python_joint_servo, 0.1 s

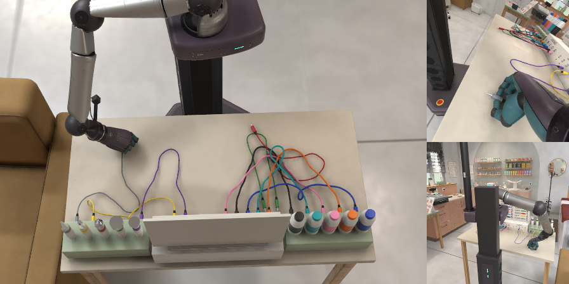R joints 102 103 44 69 -47 65 -115, 183 -319 796, -21 9 -97, 41 91 0, 2, tips 17 34 107, 19 57 108, 6 44 74, -10 40 66, -21 39 60. Torso joints 918. Base. Camera 1122 -190 2581, -44 8 -90, 22 98 -1
arm.servo_j([1.786, 1.799, 0.760, 1.208, -0.814, 1.138, -2.014])
arm.gripper.move(0.002)
arm.move_thumb(0.017, 0.034, 0.107)
arm.move_index(0.019, 0.057, 0.108)
arm.move_middle(0.006, 0.044, 0.074)
arm.move_ring(-0.010, 0.040, 0.066)
arm.move_little(-0.021, 0.039, 0.060)
torso.move(0.918)
base.move(0.000, 0.000, 0.000)

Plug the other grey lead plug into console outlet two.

arm.servo_j([1.787, 1.802, 0.758, 1.204, -0.815, 1.138, -2.017])
arm.gripper.move(0.000)
arm.move_thumb(0.018, 0.042, 0.102)
arm.move_index(0.020, 0.049, 0.102)
arm.move_middle(0.006, 0.044, 0.071)
arm.move_ring(-0.010, 0.040, 0.064)
arm.move_little(-0.021, 0.040, 0.058)
